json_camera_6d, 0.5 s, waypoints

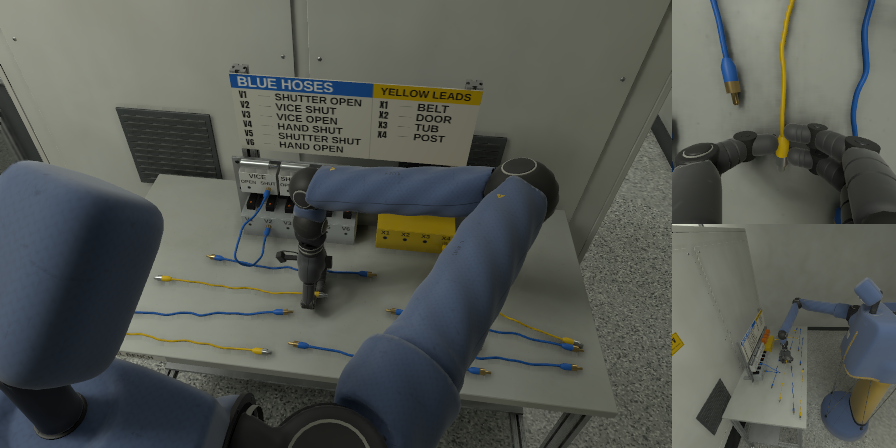R -58 184 1322, 0 71 70, 16 -69 70, 7, tips 0 -18 158, 15 9 160, -15 14 159. Base. Camera 1073, 0 -71 -71
{"arm": {"position": [-0.058, 0.184, 1.322], "rotation": [-0.988, -0.111, 0.110, 0.156, -0.695, 0.702], "gripper": 0.007, "thumb": [0.000, -0.018, 0.158], "index": [0.015, 0.009, 0.160], "middle": [-0.015, 0.014, 0.159]}, "base": [0.000, 0.000, 0.000]}

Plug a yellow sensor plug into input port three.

{"arm": {"position": [0.013, 0.143, 1.305], "rotation": [-0.984, 0.127, -0.124, -0.177, -0.659, 0.731], "gripper": 0.000, "thumb": [0.000, -0.002, 0.150], "index": [0.015, -0.004, 0.153], "middle": [-0.015, 0.001, 0.154]}, "base": [0.000, 0.000, 0.000]}
